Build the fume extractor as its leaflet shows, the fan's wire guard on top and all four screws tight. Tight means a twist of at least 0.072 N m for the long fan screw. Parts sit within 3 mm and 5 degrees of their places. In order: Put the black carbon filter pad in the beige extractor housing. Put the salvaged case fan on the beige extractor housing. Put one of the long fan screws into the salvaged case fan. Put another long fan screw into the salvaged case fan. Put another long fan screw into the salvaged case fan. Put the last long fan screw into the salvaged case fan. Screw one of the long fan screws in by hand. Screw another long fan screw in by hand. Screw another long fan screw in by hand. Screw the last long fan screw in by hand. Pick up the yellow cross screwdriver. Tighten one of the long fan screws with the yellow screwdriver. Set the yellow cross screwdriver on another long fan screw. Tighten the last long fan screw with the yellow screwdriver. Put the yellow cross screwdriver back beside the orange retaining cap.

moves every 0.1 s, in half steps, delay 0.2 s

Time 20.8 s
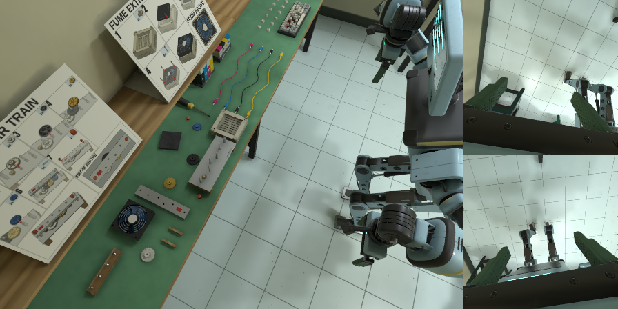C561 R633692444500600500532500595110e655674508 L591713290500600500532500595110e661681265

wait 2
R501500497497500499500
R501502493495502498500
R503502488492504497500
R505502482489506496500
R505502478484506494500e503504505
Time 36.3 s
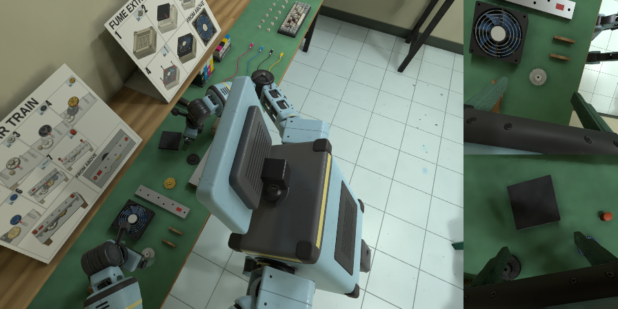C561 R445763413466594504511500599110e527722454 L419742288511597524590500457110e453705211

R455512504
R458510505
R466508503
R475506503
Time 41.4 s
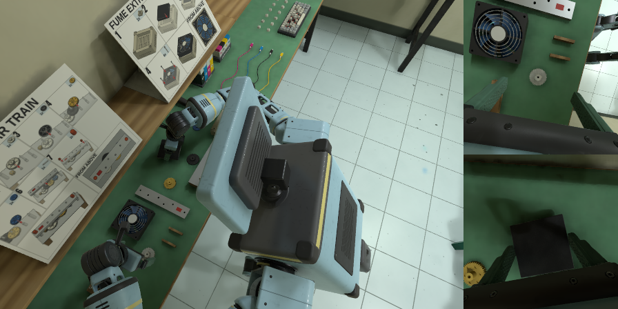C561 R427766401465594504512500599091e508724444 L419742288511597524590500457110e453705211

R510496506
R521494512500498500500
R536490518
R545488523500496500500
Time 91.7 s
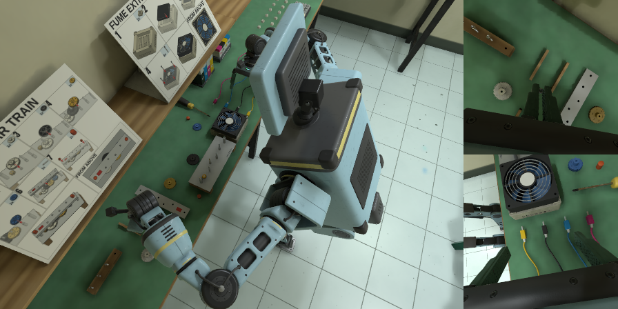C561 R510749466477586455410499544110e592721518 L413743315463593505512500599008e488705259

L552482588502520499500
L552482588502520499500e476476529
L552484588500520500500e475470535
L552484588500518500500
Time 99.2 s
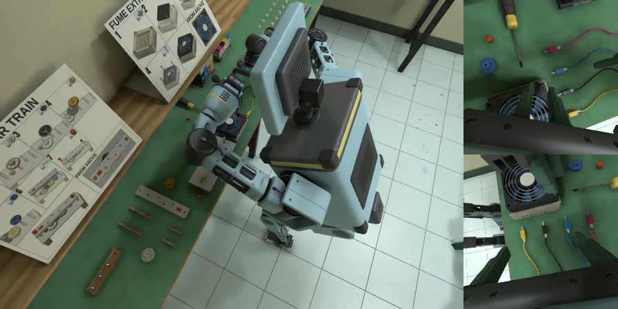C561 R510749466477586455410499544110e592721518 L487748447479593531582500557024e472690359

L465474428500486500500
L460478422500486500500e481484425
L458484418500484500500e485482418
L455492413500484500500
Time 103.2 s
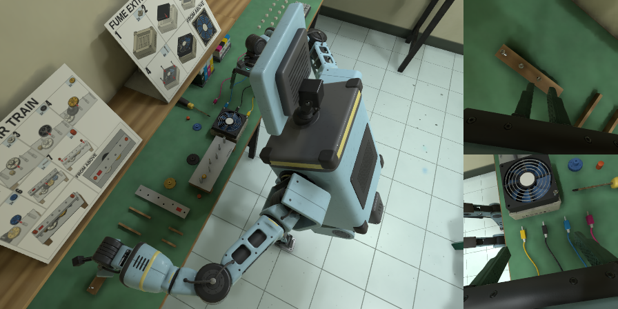C561 R510749466477586455410499544110e592721518 L388758282463593501502499600024e484708262

L496502497
hold
hold
L498502501
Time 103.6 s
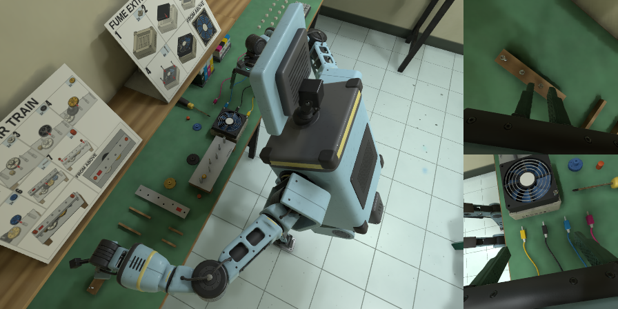C561 R510749466477586455410499544110e592721518 L386760282463593501502499600024e482708264

L498506501
L496508502
L496510500
L496512500
L496514500
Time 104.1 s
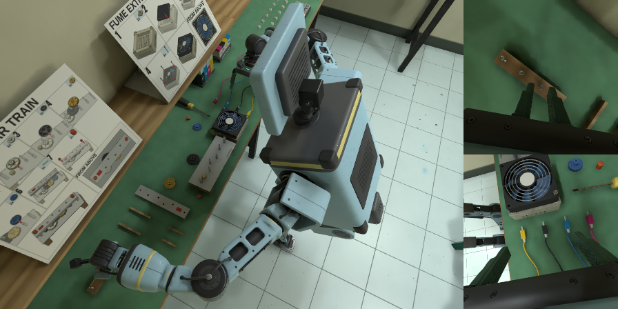C561 R510749466477586455410499544110e592721518 L386761282463593501502499600024e482708264

L496510500
L497506499
hold
L500502500
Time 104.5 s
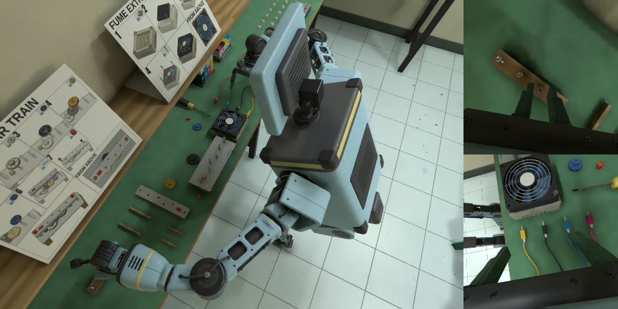C561 R510749466477586455410499544110e592721518 L385763282463593501502499600024e481709265

hold
hold
L500500500498500501476
hold
L500500500500500500500
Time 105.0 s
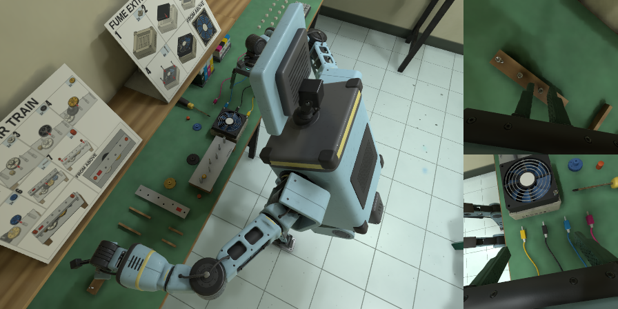C561 R510749466477586455410499544110e592721518 L385764282463593501502499600024e481709265

hold
hold
hold
L500496500
L500490500
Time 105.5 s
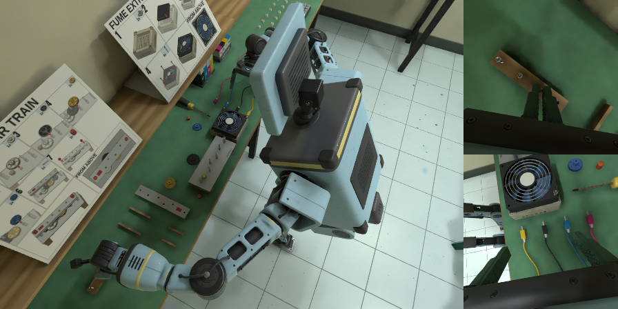C561 R510749466477586455410499544110e592721518 L385764282462593501502500600008e481709265

L500486500
L500484500
L500482500
L502480499
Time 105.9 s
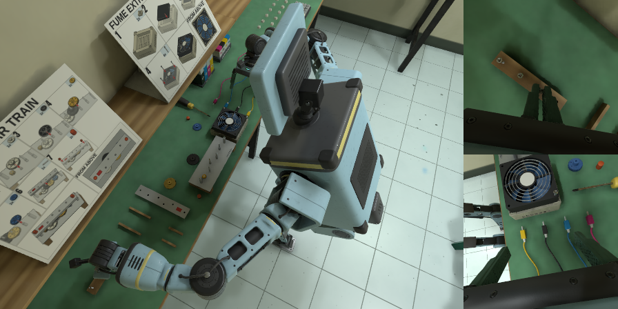C561 R510749466477586455410499544110e592721518 L385762282462593501502500600008e481708265

L505480502
L512478505
L524472513
L536468518
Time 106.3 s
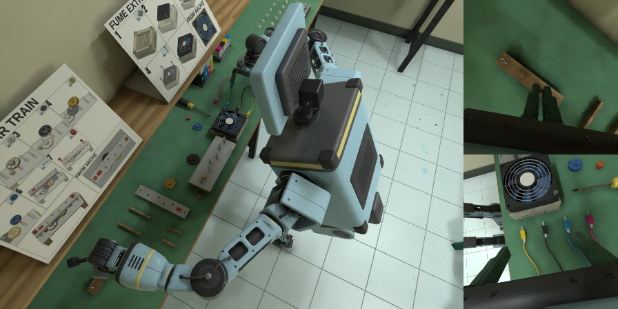C561 R510749466477586455410499544110e592721518 L385758282462593501502500600008e481708265

L543466524
L546464526
L549466536500504500500
L550470547502506499500
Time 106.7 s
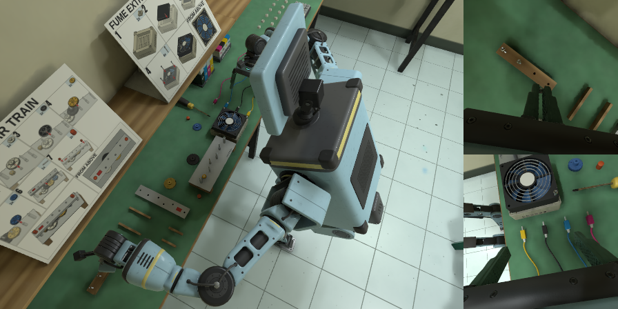C561 R510749466477586455410499544110e592721518 L393750286462593501502500600008e486707260

L550476562501510497500
L552482575499514498500
L555486585500516500500e504492500
L556486586500516500500e499488503
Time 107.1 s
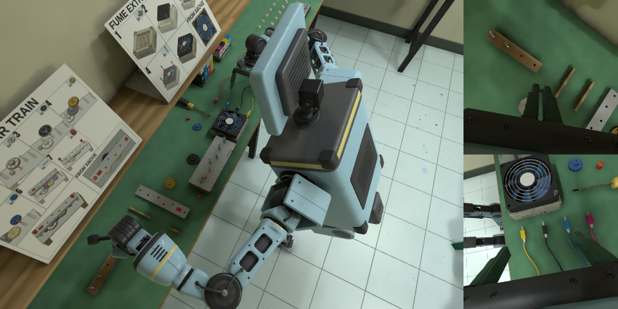C561 R510749466477586455410499544110e592721518 L404744297463593503507500600008e490708257

L554484587502516499500
L555484589501516497500
L555484589501516497500
L554484587500516500500
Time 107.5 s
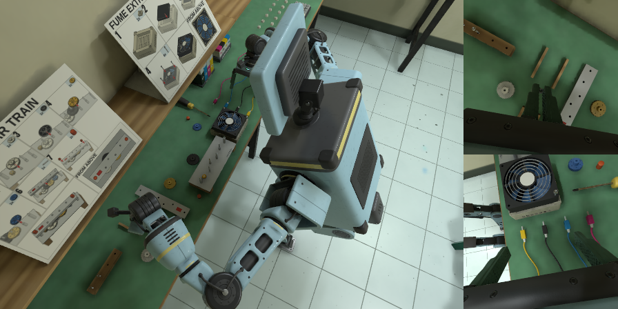C561 R510749466477586455410499544110e592721518 L416741316463592507519500598008e490706257

L553484585500516500500e478478524
L554484587500516500500e476474528
L554484587500516500500
L556484586502516499500
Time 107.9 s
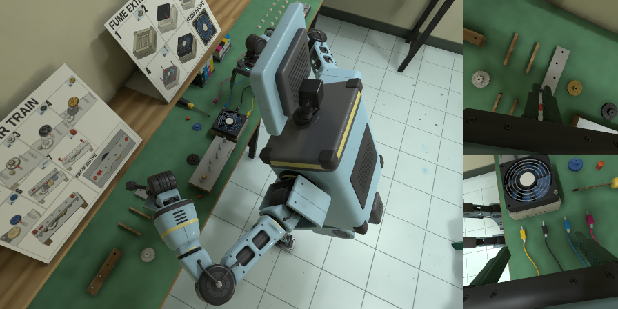C561 R510749466477586455410499544110e592721518 L426738332464593511529500596008e485702262

L556486584502518499500
L556488584500518500500
L559492585499516498500
L563496583500516500500
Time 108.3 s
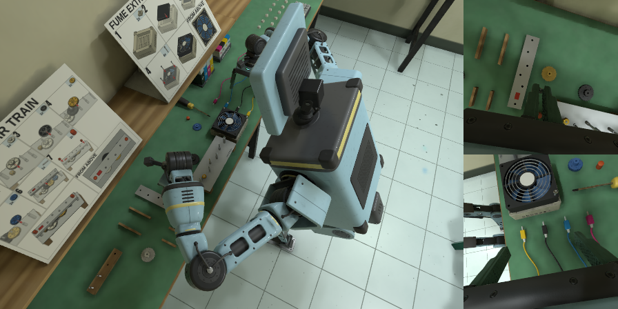C561 R510749466477586455410499544110e592721518 L438735351465592515540500592008e479697269

L564500580502516499500
L565502579502516499500
L565502579500518500500
L565502579500518500500e477474576
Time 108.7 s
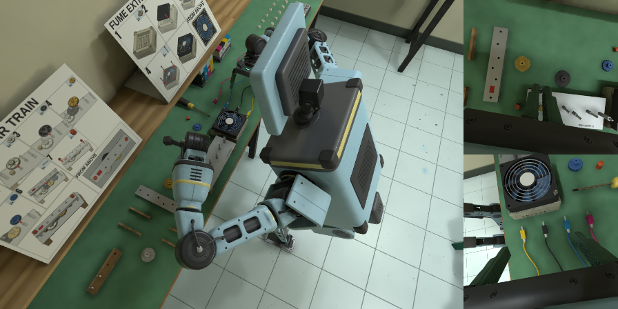C561 R510749466477586455410499544110e592721518 L453734370468593520552500586008e472693281

L568502580502516499500e481470576
L568502580502516499500e484474586
L568502580500516500500e486478589
L568502580500516500500e491478591
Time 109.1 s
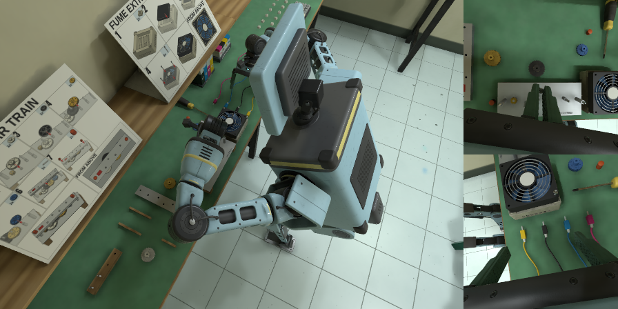C561 R510749466477586455410499544110e592721518 L468734388470593524562500578008e467687297

L567502578500518500500e496482593
L565502578500518500500e500488591
L565504578502516499500e507488592
L567504578502516499500e513486591
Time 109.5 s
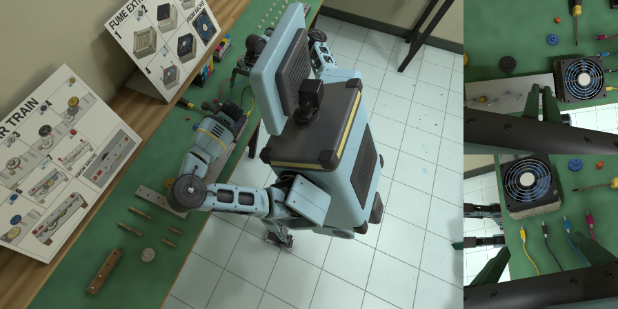C561 R510749466477586455410499544110e592721518 L481734403473593526570500571008e465683317

L567502578502516499500
L564504576500516500500
L558510568500514500500
L548518557500510500500
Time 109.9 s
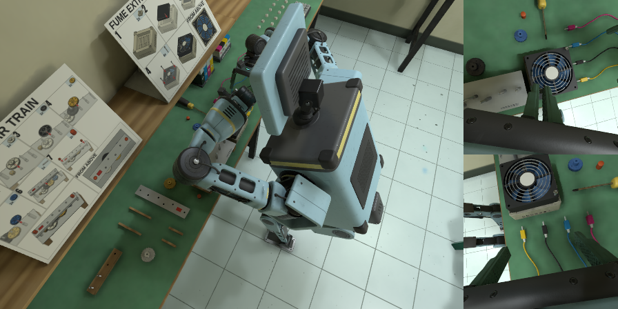C561 R510749466477586455410499544110e592721518 L496735421477593530579500561008e467680337

L537524544
L529530532502502499500e516506541
L527534527
L526532525
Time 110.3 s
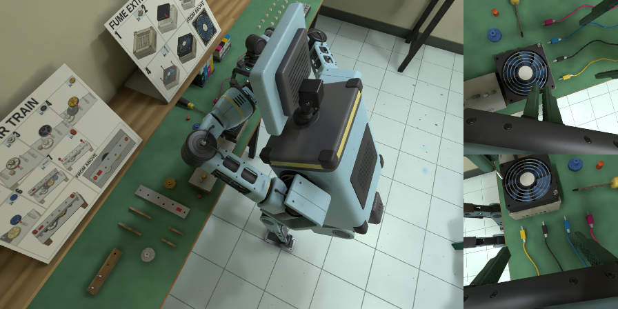C561 R510749466477586455410499544110e592721518 L506740433479593531583500556008e472682353

L520526519
L513518514
L508510507
hold
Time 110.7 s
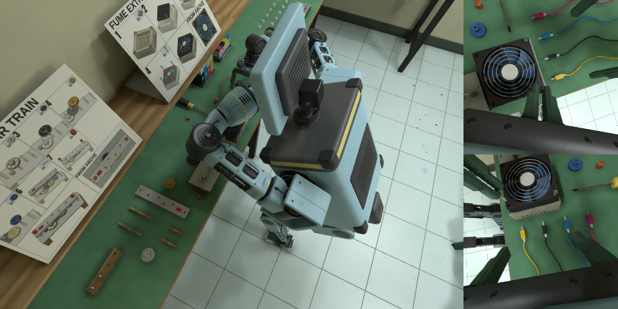C561 R510749466477586455410499544110e592721518 L511745437479593531583500556008e475684360

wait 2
L500502500
L498504501
L498504501
L498506501
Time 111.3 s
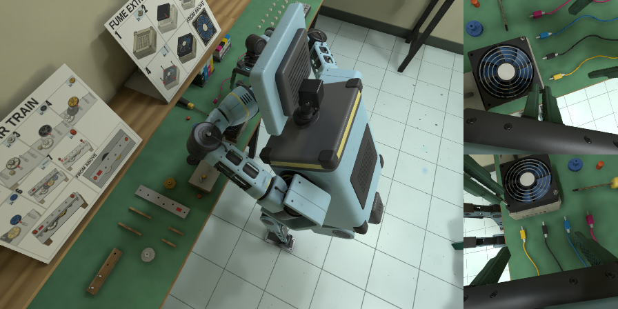C561 R510749466477586455410499544110e592721518 L512747438479593531583500556008e475685361

L500506500
L500508500
L500508500
L500508500
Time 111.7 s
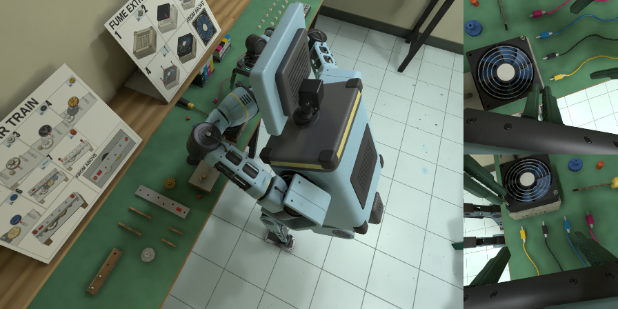C561 R510749466477586455410499544110e592721518 L511748438479593531583500556008e475685362

L500506500
hold
L500502500
hold
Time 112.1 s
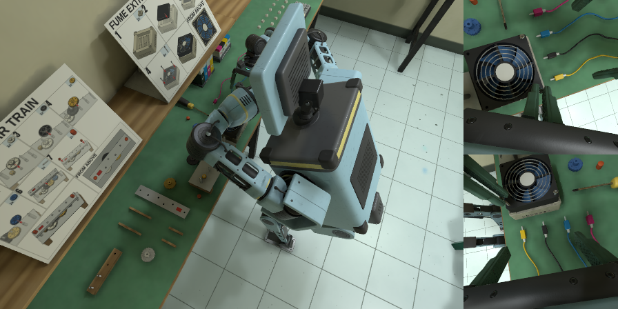C561 R510749466477586455410499544110e592721518 L511750438479593531583500556008e475686362

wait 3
L500502500
L502504499
L502508499
L500508500
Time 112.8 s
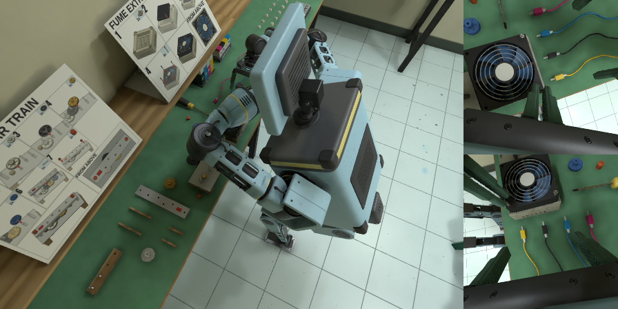C561 R510749466477586455410499544110e592721518 L511750438479593531583500556008e475686362

L500510500
L500510500
L500510500
L500510500
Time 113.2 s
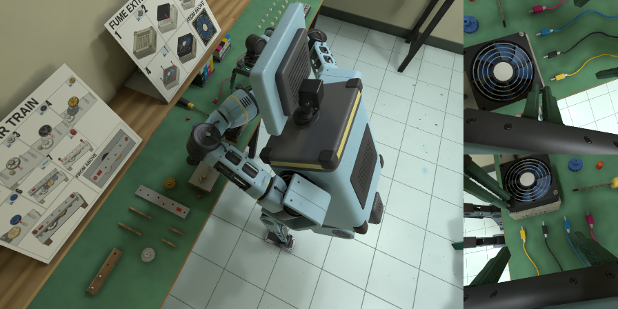C561 R510749466477586455410499544110e592721518 L511752438479593531583500556008e474687362

L500510500
L501508502
L501504502
L500502500
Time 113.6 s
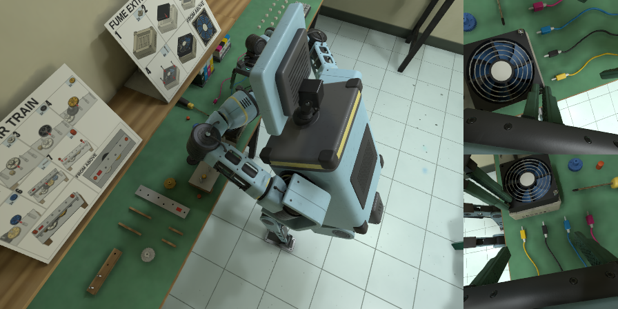C561 R510749466477586455410499544110e592721518 L511754438479593531583500556008e474689363

hold
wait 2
L500500500500500500516
hold
hold
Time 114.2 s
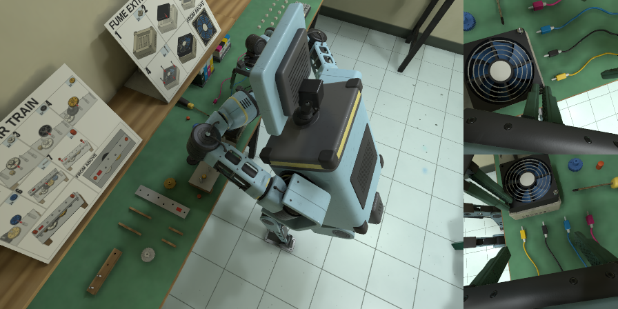C561 R510749466477586455410499544110e592721518 L512755438479593531583500556008e474689363

hold
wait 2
L500490500
L499480498
L496472495
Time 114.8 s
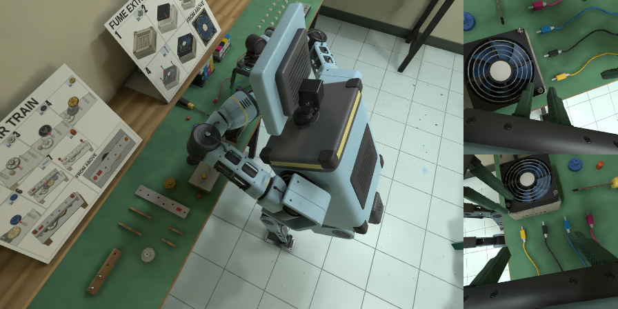C561 R510749466477586455410499544110e592721518 L512755438479593531583500556024e474689363

L488468490500498500500e502476486
L475466481500494500500
L459468471500492500500
L442474459500490500500
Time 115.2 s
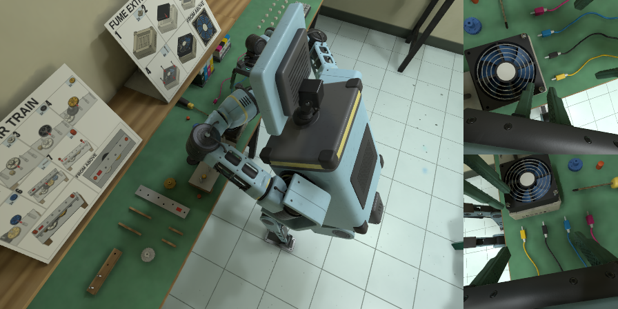C561 R510749466477586455410499544110e592721518 L510749437479593531582500557024e474686361

L430478452500488500500
L428480444500486500500
L430482439500486500500e480494423
L434488432498486501500e482496418
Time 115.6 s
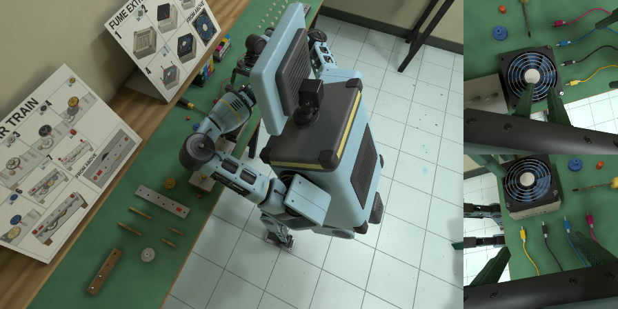C561 R510749466477586455410499544110e592721518 L501744431477592530579500561024e469684349

L435494425498486501500e485502414
L435498418500486500500e488504403
L436496414500486500500
L436498411500486500500
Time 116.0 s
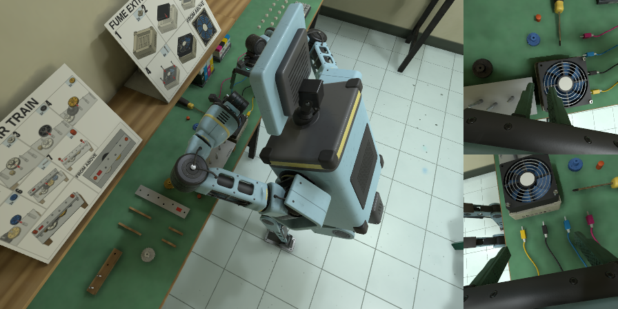C561 R510749466477586455410499544110e592721518 L484740415474593527571500570024e465683331

L436498411498486501500
L437500413498486501500
L436500415500486500500e517520407
L436500414500486500500e524516408
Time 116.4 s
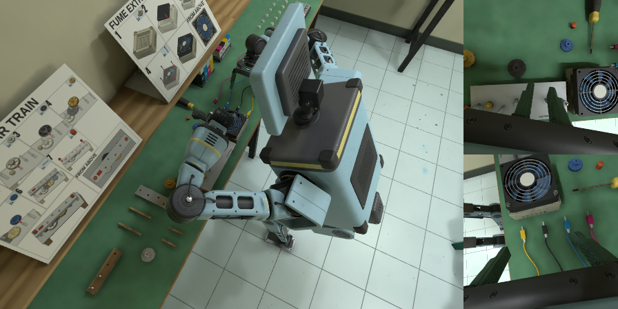C561 R510749466477586455410499544110e592721518 L471740396471592525564500577024e464687309

L435498412500486500500
L435500412498486501500
L435502412497486499500
L436500414500486500500
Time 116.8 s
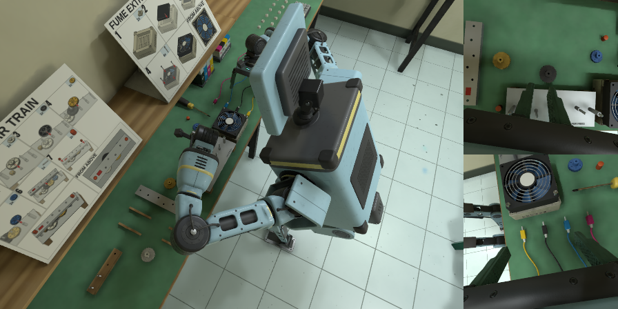C561 R510749466477586455410499544110e592721518 L457740377469592522556499583024e469691288

L436500414500484500500
L437502413498486501500e535520445
L441506411498486501500e536516451
L444508414500486500500
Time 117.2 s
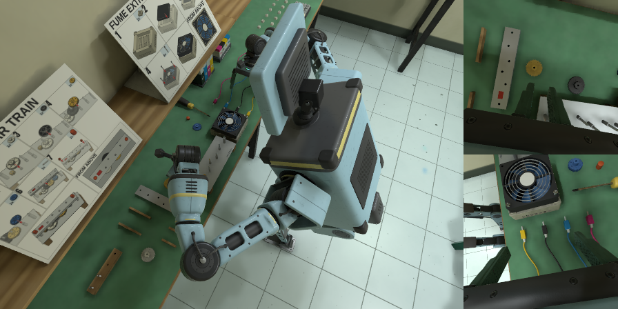C561 R510749466477586455410499544110e592721518 L443740358467593518547499589024e476698273

L449512414500484500500
L448512412500484500500
L448512412500486500500
L449512414500486500500
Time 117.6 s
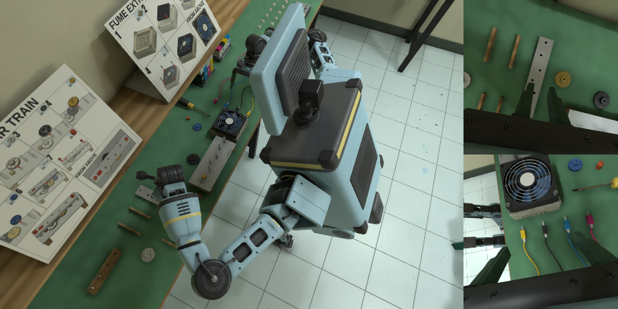C561 R510749466477586455410499544110e592721518 L431742340465593514537499593024e483703263

L451512413498484501500
L450512411498484501500
L448512412498486501500
L451514413500486500500
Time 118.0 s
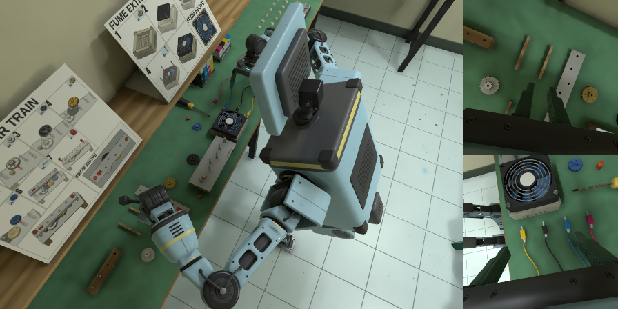C561 R510749466477586455410499544110e592721518 L420744321464593511527499596024e489707258

L451514413501484502500
L451514413501484502500e507500496
L449514414498486501500e501498502
L450514415498486501500e495498507
